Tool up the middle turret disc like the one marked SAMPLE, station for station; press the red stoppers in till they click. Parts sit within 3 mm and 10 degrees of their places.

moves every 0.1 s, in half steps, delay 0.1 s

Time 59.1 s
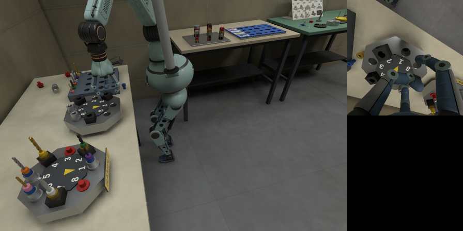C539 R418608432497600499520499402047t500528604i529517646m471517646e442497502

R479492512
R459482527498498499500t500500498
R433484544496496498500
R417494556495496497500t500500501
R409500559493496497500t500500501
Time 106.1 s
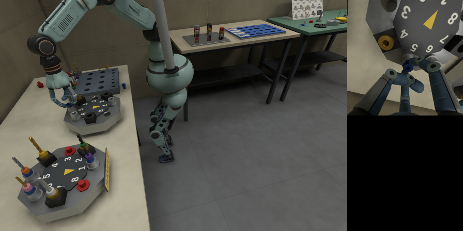C539 R373616423501600496520496402030t500528603i517509647m481511648e419519491

Ri507504498m494502498
Ri503501501m499500500
Ri501500501m502500500
Ri498499502m502500501
Rm502500501
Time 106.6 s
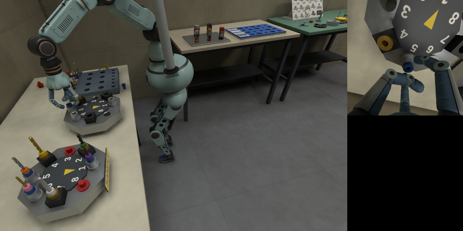C539 R373617423501600496520496402042t500528603i526515646m474514646e419519490

hold
Ri499500500
hold
hold
R500492500
R500484500
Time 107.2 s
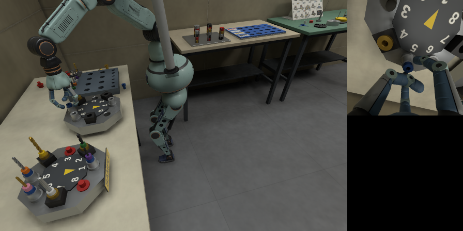C539 R373617423501600496520496402040t500528603i524514647m475514647e419519490

R500478500
R500476500
R500472500
R500472500
R500484500
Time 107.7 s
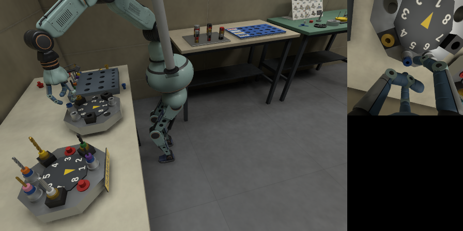C539 R373610423500600496520496402040t500528603i524514647m475514647e420517492

hold
R500500500
hold
R500498504t500489519i496498500m504498500
R498490523t500454541i499500500m501500500
R498484547t500447540i501500500
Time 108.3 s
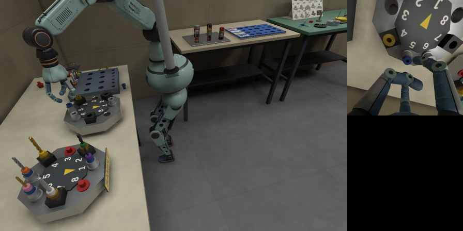C539 R373608424501600496521496402035t500524612i523513647m477513647e420516492

R498488576i502501500m498501500
R497496596501502498500t500479508
R498502605t500493502m499500500
R498506605502502501500
R498508605502502501500t500499500
